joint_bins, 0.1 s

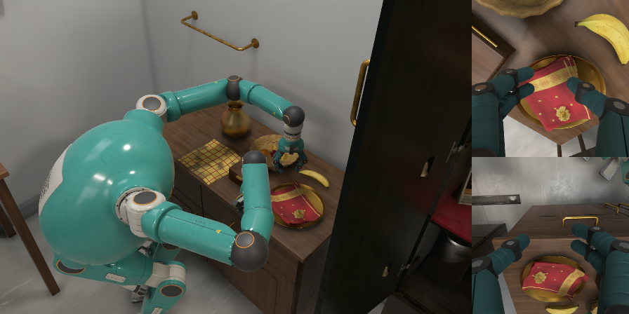R joints 127 73 -73 128 103 -90 -45, 423 -139 137, 0 0 -100, -63 78 0, 52, tips 0 -35 145, 12 34 146, -12 34 147. L joints 119 52 -67 86 -90 96 49, 594 100 107, 0 -1 -100, 98 -20 0, 40, tips 0 29 146, 12 -28 147, -12 -28 146. Torso joints 220. Base. Camera 270 -1040 1213, 8 74 -67, 99 -12 -1

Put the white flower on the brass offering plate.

128 128 128 128 128 128 128 105 128 128 128 128 128 128 128 128 128 124 139 130 135 128 127 118 82 128 128 128 128 128 128 128 128 128 128 128 128 128
